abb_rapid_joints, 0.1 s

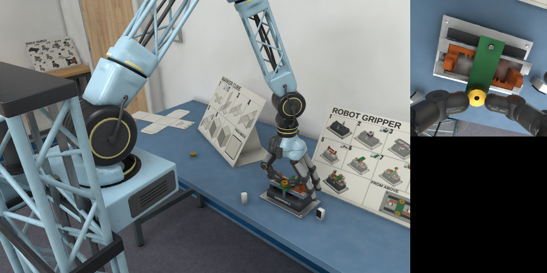R joints 12 38 -15 124 24 20 38, 540 -226 93, 0 -2 -100, 10 -99 2, 18, tips 0 -23 158, 30 95 177, 0 17 161, -30 100 175. Torso joints 579. Base. Camera -289 -628 717, 67 60 -44, 64 -77 -6
MoveAbsJ [11.7,38.3,-15.1,123.5,24.2,20.4,37.9], vmax, fine, tool0;
g_MoveTo 17.5;
Set_thumb [0.0,-23.4,158.3];
Set_index [30.3,94.8,176.6];
Set_middle [0.0,17.4,160.5];
Set_ring [-30.3,99.6,174.7];
Set_torso [579.4];
Set_base [0.0,0.0,0.0];

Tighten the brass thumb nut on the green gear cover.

MoveAbsJ [5.6,40.0,-21.9,123.0,32.8,22.5,57.4], vmax, fine, tool0;
g_MoveTo 2.6;
Set_thumb [0.0,-13.0,153.0];
Set_index [30.3,94.4,176.8];
Set_middle [0.0,1.2,151.4];
Set_ring [-30.3,99.1,174.9];
Set_torso [580.5];
